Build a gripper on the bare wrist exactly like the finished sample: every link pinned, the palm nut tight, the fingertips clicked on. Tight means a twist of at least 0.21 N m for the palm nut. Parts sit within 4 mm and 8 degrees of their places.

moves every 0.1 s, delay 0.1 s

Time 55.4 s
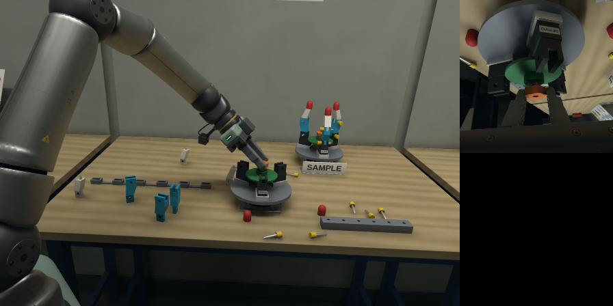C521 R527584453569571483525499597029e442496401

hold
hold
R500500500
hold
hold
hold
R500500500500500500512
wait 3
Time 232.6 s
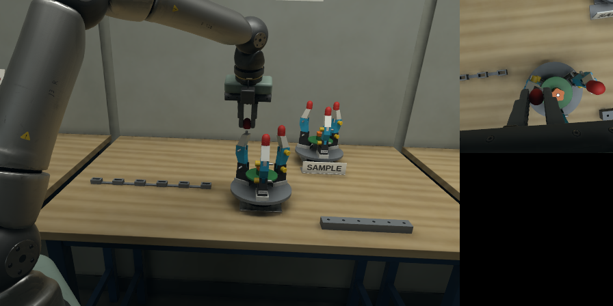C521 R515561461503596528600500491019e443489390

R500505499
R500505500
R500505500
R500505500
R500506500
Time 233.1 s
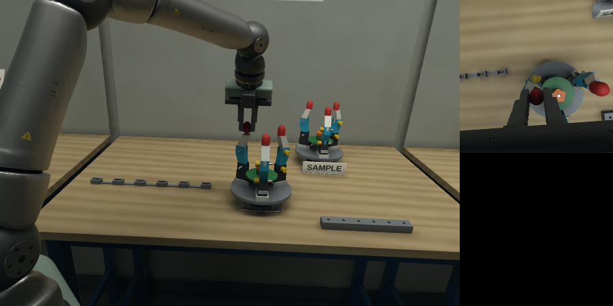C521 R515563461502596528600500492019e443490390

R500507500
R500509500500500500500
R499510501
hold
hold
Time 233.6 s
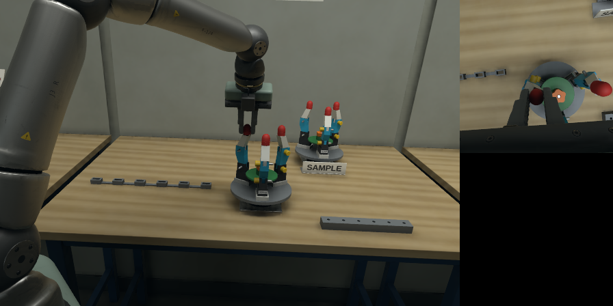C521 R515565461502596529600500492019e443490390

R500503500
R500501500
R500499501
R500497501
R500496500
R500496499
